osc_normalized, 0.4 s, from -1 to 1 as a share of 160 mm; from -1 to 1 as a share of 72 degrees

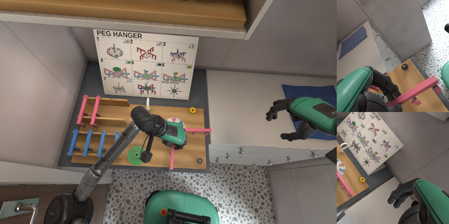R 452 -68 348, -1 -1 -100, 87 50 -2, 40, tips 15 19 124, 23 74 125, 7 74 125, -10 41 66, -22 39 60. L 400 188 113, -6 0 -100, -13 99 1, 7, tips 16 -35 124, 25 -57 125, 8 -58 124, -10 -43 56, -22 -42 51. Base. Camera 256 215 747, 40 2 -92, 18 -98 6

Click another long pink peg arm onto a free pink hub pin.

[0.000, 0.000, 0.000, 0.000, 0.000, 0.000, 0.17, 0.000, 0.000, 0.000, 0.000, 0.000, 0.000, 0.000, 0.000, 0.000, 0.000, 0.000, 0.000, 0.000, 0.000, 0.000, -0.003, 0.005, -0.003, 0.000, 0.000, 0.000, 0.71, -0.004, 0.059, 0.012, 0.005, -0.046, 0.007, 0.005, -0.046, 0.009, 0.000, 0.000, 0.000, 0.000, 0.000, 0.000, 0.000, 0.000, 0.000]
